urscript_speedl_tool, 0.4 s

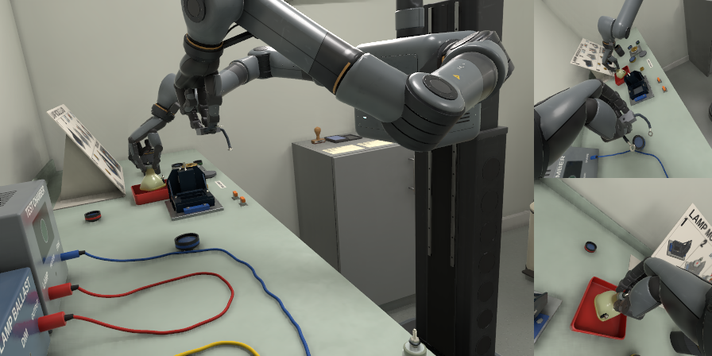R -352 231 1094, 0 100 0, -98 0 -18, 13, tips 16 30 124, 25 60 126, 6 59 125, -14 43 56. L -120 94 759, 1 100 0, 57 -1 -82, 15, tips 16 -31 123, 25 -62 125, 6 -62 125, -14 -43 56. Base. Camera 322, -3 26 96, 99 10 0

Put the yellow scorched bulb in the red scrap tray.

speedl(in_tool([0.001, -0.002, 0.051, 0.00, 0.00, 0.00]), a=5) # right
rq_move(255) # right
set_thumb([0.000, 0.000, 0.000]) # right
set_index([0.000, 0.000, 0.000]) # right
set_middle([0.000, 0.000, 0.000]) # right
set_ring([0.000, 0.000, 0.000]) # right
speedl(in_tool([0.000, 0.000, 0.000, 0.00, 0.00, 0.00]), a=5) # left
rq_move(254) # left
set_thumb([0.000, 0.000, 0.000]) # left
set_index([0.000, 0.000, 0.000]) # left
set_middle([0.000, 0.000, 0.000]) # left
set_ring([0.000, 0.000, 0.000]) # left
set_base([0.000, 0.000, 0.000])
